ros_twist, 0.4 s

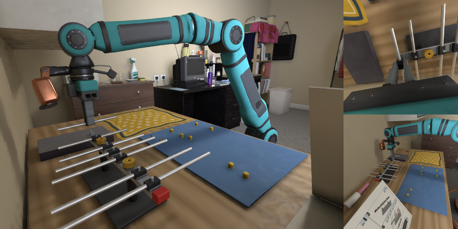R 854 -328 144, 0 0 -100, 19 98 0, 15. Base. Camera 1112 200 303, -75 -60 -27, -62 79 -3

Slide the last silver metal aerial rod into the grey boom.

twist: {linear: {x: -0.001, y: 0.001, z: -0.001}, angular: {x: 0.00, y: 0.00, z: 0.00}}
gripper: {position: 0.000}
cmd_vel: {linear: {x: 0.000, y: 0.000}, angular: {z: 0.000}}
